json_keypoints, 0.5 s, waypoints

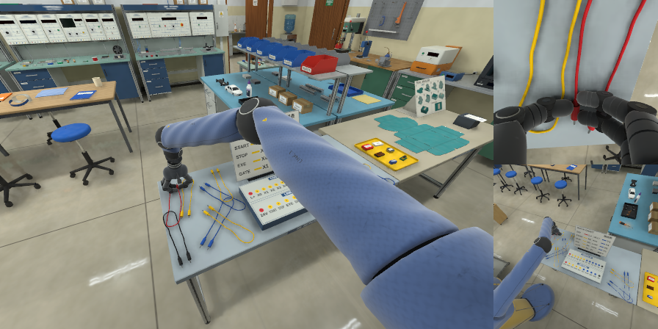R 914 284 5, 13 15 -98, -33 94 10, 4, tips 0 -15 158, 15 10 160, -15 13 160. Base. Head -5 38. Camera 144 -8 752, 78 -7 -62, -9 -100 0
{"arm": {"points": [898.8, 265.9, 122.3, 918.4, 272.5, 3.4, 910.3, 295.3, 5.9], "thumb": [0.0, -14.9, 157.7], "index": [15.2, 10.4, 159.5], "middle": [-15.2, 13.5, 160.0]}, "base": [0.0, 0.0, 0.000], "head": [-0.088, 0.665]}

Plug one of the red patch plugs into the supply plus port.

{"arm": {"points": [898.4, 266.1, 121.1, 917.2, 274.9, 2.4, 910.5, 293.6, 4.5], "thumb": [0.0, -8.6, 154.8], "index": [15.2, 5.2, 156.7], "middle": [-15.2, 7.5, 157.3]}, "base": [0.0, 0.1, 0.000]}
